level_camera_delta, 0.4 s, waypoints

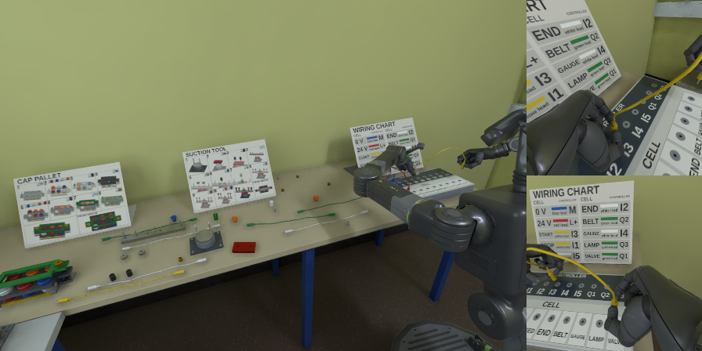R 925 598 1129, -64 76 -7, -11 0 99, 2, tips 18 34 106, 19 56 108, 7 45 62, -10 43 56, -22 41 51. L 722 639 1160, 52 84 -14, -32 4 -95, 2, tips 18 -33 107, 18 -56 108, 6 -44 63, -10 -42 56, -22 -42 51. Base. Camera 1496, -3 46 89, 100 6 0

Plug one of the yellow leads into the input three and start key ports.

R500500500500500500498t500503498i501494497m500500500r500500500l501500500 L500503500501500499498t499496498i502508494m500500500r500500500l501501500 B500500500
